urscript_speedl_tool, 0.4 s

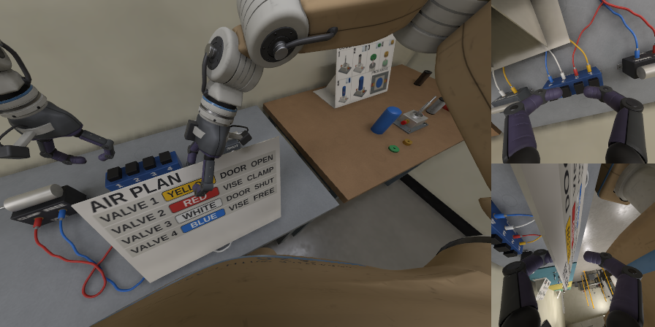R -110 304 167, -40 83 -39, 42 -21 -88, 29, tips 0 -23 129, 0 23 130. L -357 313 231, 0 100 1, -98 0 -17, 30, tips 0 23 130, 0 -23 131. Base. Head -10 54. Camera 567, 0 81 58, 100 0 0

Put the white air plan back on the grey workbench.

speedl(in_tool([0.000, 0.000, -0.016, 0.00, 0.00, 0.00]), a=5) # right
rq_move(197) # right
set_thumb([0.000, 0.000, 0.003]) # right
set_index([0.000, 0.000, 0.000]) # right
speedl(in_tool([0.000, 0.000, 0.000, 0.00, 0.00, 0.00]), a=5) # left
rq_move(195) # left
set_thumb([0.000, 0.000, 0.000]) # left
set_index([0.000, 0.000, 0.000]) # left
set_base([0.000, 0.000, 0.000])
set_head([0.00, 0.00])
